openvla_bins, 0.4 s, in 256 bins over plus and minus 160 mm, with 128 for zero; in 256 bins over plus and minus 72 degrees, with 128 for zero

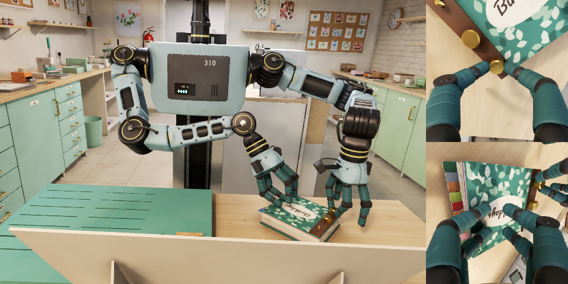R 190 145 759, 48 87 -11, 63 -43 -65, 14, tips 19 -15 131, 19 15 131, -19 15 131, -19 -15 131. L 321 164 726, -4 94 34, -12 -34 93, 15, tips 18 15 131, 19 -16 131, -19 -56 131, -19 56 131. Base. Camera 441, 4 -94 -33

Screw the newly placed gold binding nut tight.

128 128 128 128 128 128 65 128 128 128 128 128 128 128 128 128 128 128 128 128 130 125 127 151 136 1 128 128 128 128 128 128 128 128 128 128 128 128 128 128 128
